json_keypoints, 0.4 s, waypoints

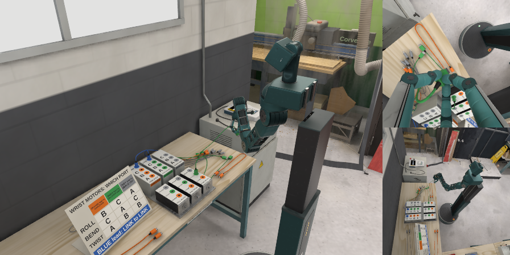R 417 -288 307, -2 2 -100, -43 90 2, 10, tips 0 -19 151, -1 0 149, -17 10 151. Base. Camera -399 1188 1252, 56 -68 -48, -78 -63 -2
{"arm": {"points": [419.4, -290.2, 427.4, 423.0, -301.7, 307.1, 410.3, -274.8, 307.8], "thumb": [0.0, -18.9, 151.0], "index": [-0.6, -0.4, 149.4], "middle": [-17.2, 9.9, 150.6]}, "base": [0.0, 0.0, 0.000]}

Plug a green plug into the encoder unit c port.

{"arm": {"points": [425.5, -292.6, 477.6, 447.8, -299.5, 359.4, 438.6, -281.7, 358.4], "thumb": [-1.0, -2.0, 142.2], "index": [-3.3, -2.5, 147.8], "middle": [-1.2, -8.1, 138.6]}, "base": [-0.1, 0.0, 0.000]}
